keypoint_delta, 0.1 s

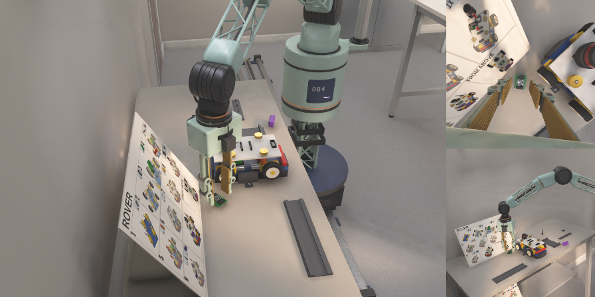R -35 752 852, 0 100 1, 73 0 68, 54. Base. Camera 798, -2 58 81, 100 3 0

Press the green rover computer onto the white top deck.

R500516501500499498500500498 B500500500
